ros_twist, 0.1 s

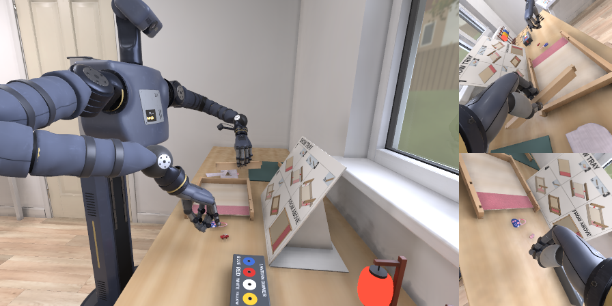R 363 -209 73, 0 0 -100, 67 74 0, 0, tips 12 49 121, 21 49 125, 3 50 125, -12 51 122, -28 87 110. L 381 281 106, 6 -8 -99, -27 96 -9, 6, tips 16 -35 124, 21 -56 126, 4 -54 125, -13 -51 123, -28 -52 109. Base. Camera 573 -732 408, -22 95 -24, 97 24 2

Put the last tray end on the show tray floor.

right_twist: {linear: {x: 0.000, y: 0.000, z: 0.000}, angular: {x: 0.00, y: 0.00, z: 0.00}}
right_gripper: {position: 0.000}
right_thumb: {thumb_x: 0.000, thumb_y: 0.000, thumb_z: 0.000}
right_index: {index_x: 0.000, index_y: 0.000, index_z: 0.000}
right_middle: {middle_x: 0.000, middle_y: 0.000, middle_z: 0.000}
right_ring: {ring_x: 0.000, ring_y: 0.000, ring_z: 0.000}
right_little: {little_x: 0.000, little_y: 0.000, little_z: 0.000}
left_twist: {linear: {x: -0.032, y: -0.139, z: -0.001}, angular: {x: 0.01, y: 0.00, z: -0.31}}
left_gripper: {position: 0.000}
left_thumb: {thumb_x: 0.000, thumb_y: 0.000, thumb_z: 0.000}
left_index: {index_x: 0.000, index_y: 0.000, index_z: 0.000}
left_middle: {middle_x: 0.000, middle_y: 0.000, middle_z: 0.000}
left_ring: {ring_x: 0.009, ring_y: 0.015, ring_z: -0.014}
left_little: {little_x: 0.000, little_y: 0.000, little_z: 0.000}
cmd_vel: {linear: {x: 0.000, y: 0.000}, angular: {z: 0.00}}
